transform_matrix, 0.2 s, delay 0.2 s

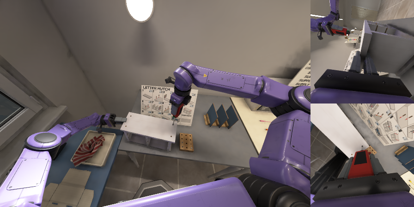R 443 -184 333, 2 1 -100, 61 -79 0, 46. L 531 119 164, -24 -97 0, 0 0 -100, 16. Base. Head -10 48. Camera 126 -13 756, 66 -12 -74, -17 -98 0
right matrix: 0.791 0.612 0.016 0.443 0.612 -0.791 0.007 -0.184 0.017 0.004 -1.000 0.333; gripper: 0.046
left matrix: -0.971 -0.001 -0.238 0.531 0.238 -0.004 -0.971 0.119 0.000 -1.000 0.004 0.164; gripper: 0.016
base: 0.000 0.000 0.000
head: -0.176 0.839

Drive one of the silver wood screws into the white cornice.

right matrix: 0.795 0.606 0.013 0.443 0.606 -0.795 0.007 -0.184 0.015 0.002 -1.000 0.324; gripper: 0.036
left matrix: -0.971 -0.001 -0.240 0.530 0.240 -0.002 -0.971 0.119 0.001 -1.000 0.003 0.162; gripper: 0.000
